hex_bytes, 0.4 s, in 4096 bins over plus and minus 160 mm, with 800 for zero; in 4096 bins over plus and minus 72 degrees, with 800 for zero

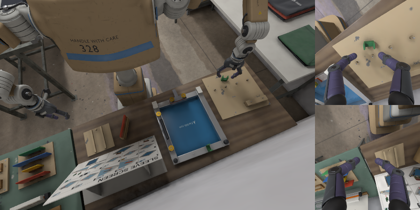R -515 674 253, 0 100 0, 100 0 -4, 37, tips 0 -27 146, 0 26 146. L 341 762 513, 0 100 0, 99 0 -16, 53, tips 0 35 146, 0 -34 146. Base. Camera 836, -6 91 41, 100 7 0

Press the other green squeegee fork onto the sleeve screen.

7FB802801800800800B588008008008008008008978348708018017D893C800800800800800800800800800
